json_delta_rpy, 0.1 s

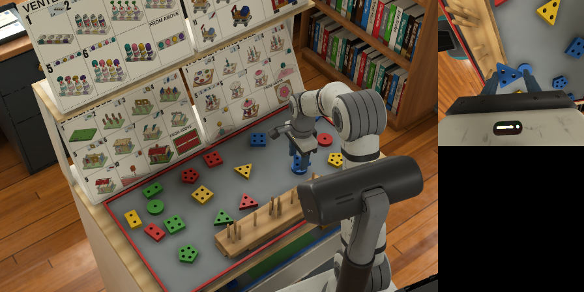R 497 -65 963, 0 0 -100, 100 4 0, 54. Base. Camera -503 559 2299, 63 -24 -74, -38 -92 -3

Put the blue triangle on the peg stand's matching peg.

{"arm": {"position": {"x": -13.1, "y": -8.4, "z": -2.7}, "rotation": {"roll": -0.2, "pitch": 0.0, "yaw": 2.7}, "grip": 0.46}}
